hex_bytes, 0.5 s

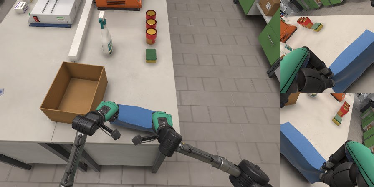R 79 715 291, -1 99 13, -6 -13 99, 0, tips 15 35 125, 22 49 125, 4 46 125, -12 47 122, -28 90 109. L -100 719 332, 6 99 13, -43 14 -89, 0, tips 14 -37 126, 21 -50 125, 3 -52 127, -12 -47 122, -28 -49 109. Camera 832, 2 84 54, 100 -2 0

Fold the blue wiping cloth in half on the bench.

7DF86A84086B800803FFF8008008008008008008008008008008008008008008007EF79484678F8107FEFFF800800800800800800800800800800800800800800800
